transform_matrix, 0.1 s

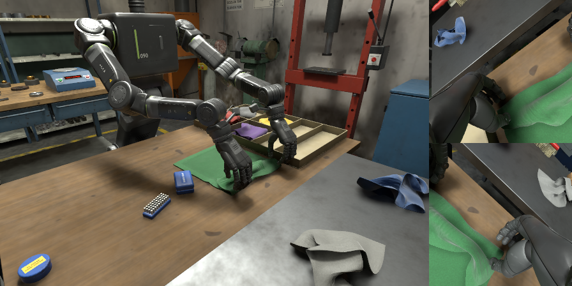R 632 -108 848, -20 5 -98, 98 11 -19, 35, tips 15 22 124, 21 72 126, 4 72 125, -13 72 122, -28 74 109. L 649 95 847, -20 -5 -98, -98 10 20, 27, tips 15 -26 125, 21 -68 126, 4 -68 125, -13 -69 122, -27 -71 109. Base. Camera 1051 -616 1272, -64 64 -42, 71 70 -2
right matrix: -0.096 0.976 -0.196 0.632 0.993 0.107 0.046 -0.108 0.065 -0.190 -0.980 0.848; gripper: 0.035; thumb: 0.015 0.022 0.124; index: 0.021 0.072 0.126; middle: 0.004 0.072 0.125; ring: -0.013 0.072 0.122; little: -0.028 0.074 0.109
left matrix: -0.089 -0.976 -0.201 0.649 -0.994 0.101 -0.050 0.095 0.069 0.195 -0.978 0.847; gripper: 0.027; thumb: 0.015 -0.026 0.125; index: 0.021 -0.068 0.126; middle: 0.004 -0.068 0.125; ring: -0.013 -0.069 0.122; little: -0.027 -0.071 0.109
base: 0.000 0.000 0.000

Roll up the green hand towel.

right matrix: -0.096 0.976 -0.196 0.633 0.993 0.107 0.046 -0.107 0.066 -0.190 -0.980 0.847; gripper: 0.034; thumb: 0.015 0.021 0.124; middle: 0.004 0.071 0.125
left matrix: -0.088 -0.976 -0.201 0.649 -0.994 0.100 -0.050 0.096 0.069 0.195 -0.978 0.845; gripper: 0.032; thumb: 0.015 -0.023 0.125; index: 0.021 -0.071 0.125; middle: 0.004 -0.071 0.125; ring: -0.013 -0.072 0.122; little: -0.027 -0.073 0.109
